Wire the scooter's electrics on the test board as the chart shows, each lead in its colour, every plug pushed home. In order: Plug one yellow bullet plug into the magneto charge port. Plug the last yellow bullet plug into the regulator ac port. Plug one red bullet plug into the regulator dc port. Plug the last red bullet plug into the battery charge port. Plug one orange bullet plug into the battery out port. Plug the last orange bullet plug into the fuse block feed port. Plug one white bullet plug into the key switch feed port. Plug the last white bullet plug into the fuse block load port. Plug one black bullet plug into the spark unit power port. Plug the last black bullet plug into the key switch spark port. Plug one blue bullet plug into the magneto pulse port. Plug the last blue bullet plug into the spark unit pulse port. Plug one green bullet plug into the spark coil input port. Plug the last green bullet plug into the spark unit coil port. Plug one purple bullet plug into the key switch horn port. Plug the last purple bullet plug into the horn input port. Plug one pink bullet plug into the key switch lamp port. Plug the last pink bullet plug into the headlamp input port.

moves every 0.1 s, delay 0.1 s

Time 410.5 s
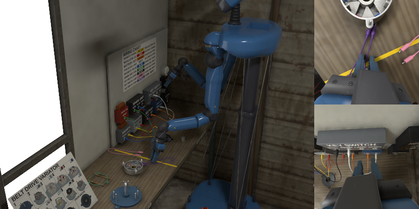C524 R517749892448584516528499596026e611746865 L494813727473595485451500587018e585748762

hold
L499500500
L500501500
hold
L500501500
hold
L500500500
hold
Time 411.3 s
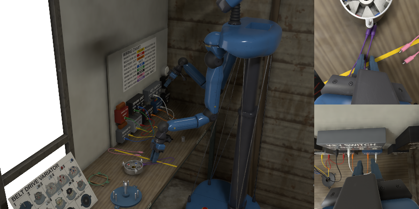C524 R517750892448584516528499596026e611746865 L494814727473595485451500587018e585748762

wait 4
L500500500500500500483
hold
hold
hold
L500500500
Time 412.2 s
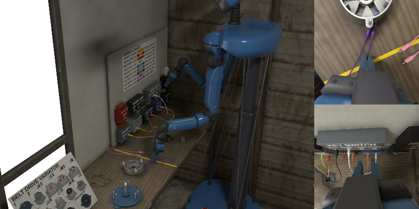C524 R517750892448584516528499596026e611746865 L494814727473595485451500587002e585748762

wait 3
L504499501
L507498503
L511498506
L513498509
L512499512
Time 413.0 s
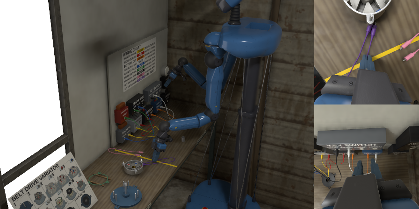C524 R517750892448584516528499596026e611746865 L497813729473595485451500587002e590748764

L510499515
L510499517
L509500517
L509501518
L507500518
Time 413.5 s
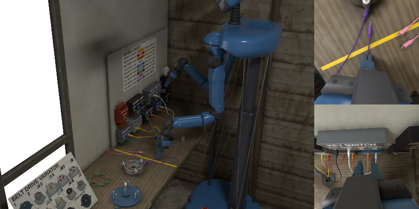C524 R517750892448584516528499596026e611746865 L503813738473595485451500587002e597747765

L506500516
L504501514
L502501511
L501500507
L501500503
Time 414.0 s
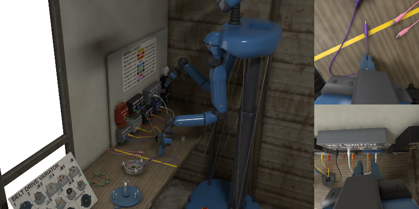C524 R517749892448584516528499596026e611746865 L505813746473595485451500587002e600746764

hold
L500500500
hold
hold
hold
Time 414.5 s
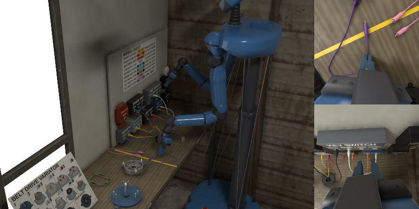C524 R517749892448584516528499596026e611746865 L505813746473595485451500587002e600746763

hold
hold
hold
hold
hold
